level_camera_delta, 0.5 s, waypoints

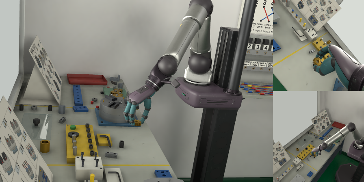R 61 505 1245, 0 100 -1, -86 0 -51, 27, tips 15 27 124, 23 69 125, 6 69 124, -10 43 56, -22 42 51. Base. Camera 631, 3 30 95, 99 -11 0

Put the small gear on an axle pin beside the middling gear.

R483494606501506500485t501513497i499492498m500495498r500500500l501499500
